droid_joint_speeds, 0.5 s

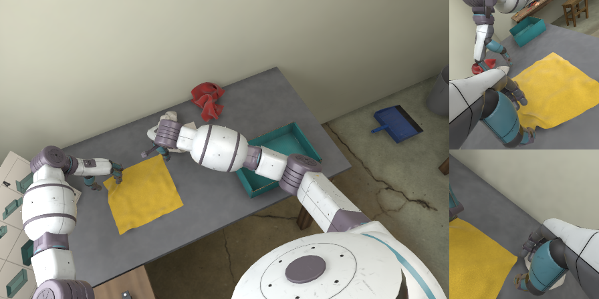R joints 84 15 -54 80 27 -83 47, 877 15 804, -8 0 -100, 100 0 -8, 38, tips 21 29 153, 30 87 155, 6 87 154. L joints 94 33 -58 55 99 -84 -81, 867 249 803, 0 0 -100, 7 100 0, 51, tips 22 -23 153, 30 -94 154, 6 -94 155. Torso joints 401. Base. Camera 112 144 2007, 46 -24 -85, -51 -86 -4

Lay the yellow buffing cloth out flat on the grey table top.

[-0.03, 0.05, -0.04, 0.17, -0.04, -0.01, 0.05, 0.68, 0.000, 0.000, 0.000, 0.000, 0.000, 0.000, 0.000, 0.000, 0.000, -0.14, 0.28, 0.01, 0.54, -0.16, 0.45, 0.84, 0.61, 0.000, -0.004, 0.000, 0.000, 0.002, 0.000, 0.000, 0.000, 0.000, 0.002, 0.000, 0.000, 0.000]
